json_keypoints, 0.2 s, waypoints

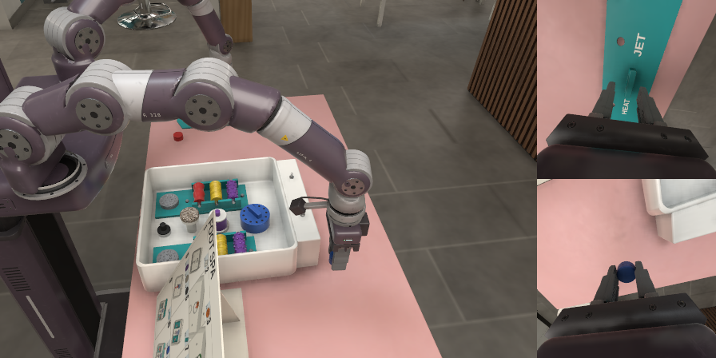R 593 -299 936, 0 0 -100, 9 100 0, 31. L 399 484 838, 0 0 -100, 2 100 0, 40. Base. Camera 380 -839 1637, 10 75 -66, 99 -13 0
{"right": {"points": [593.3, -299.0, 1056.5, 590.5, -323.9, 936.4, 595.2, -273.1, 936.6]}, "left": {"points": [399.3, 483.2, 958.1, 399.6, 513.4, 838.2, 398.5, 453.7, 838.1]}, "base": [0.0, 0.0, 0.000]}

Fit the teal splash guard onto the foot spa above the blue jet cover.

{"right": {"points": [593.3, -299.5, 1056.3, 590.8, -320.3, 936.2, 594.8, -277.3, 936.5]}, "left": {"points": [400.6, 488.9, 938.9, 401.2, 519.8, 819.2, 400.1, 460.1, 818.7]}, "base": [0.1, 0.1, 0.000]}
